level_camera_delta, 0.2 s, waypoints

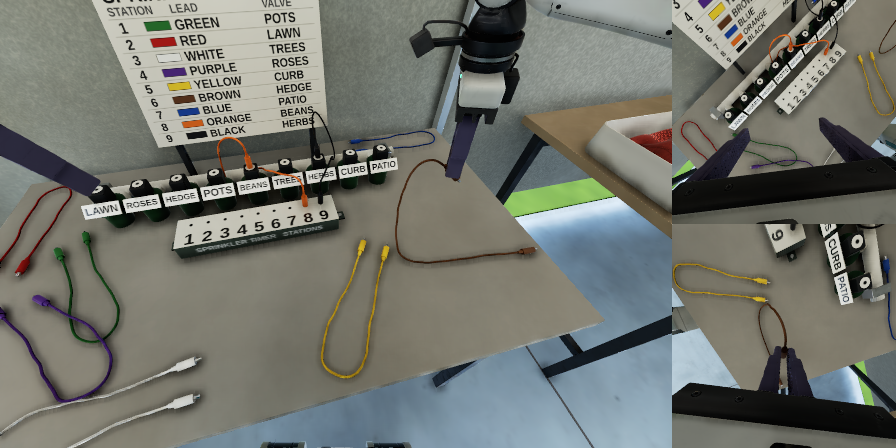R 209 305 390, 9 100 -2, 31 -1 95, 12. L -367 221 281, 15 94 31, 90 0 -44, 128. Base. Head 0 50. Camera 498, 0 76 64, 100 0 0

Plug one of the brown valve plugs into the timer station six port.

R435495498508516520488 L500500500 E501500
